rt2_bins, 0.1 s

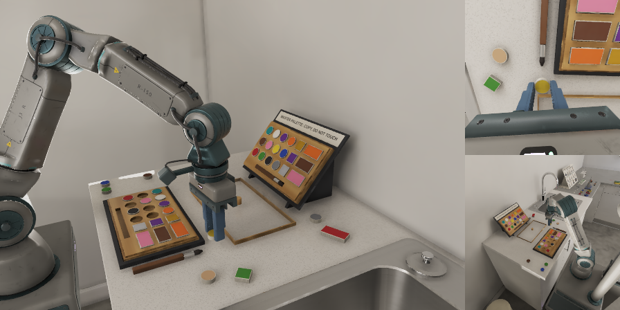R 457 -236 44, 0 0 -100, -12 99 0, 27. Base. Camera 248 -815 447, 38 85 -36, 91 -42 -4

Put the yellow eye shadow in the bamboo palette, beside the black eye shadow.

0 122 142 133 129 128 140 198 128 128 128
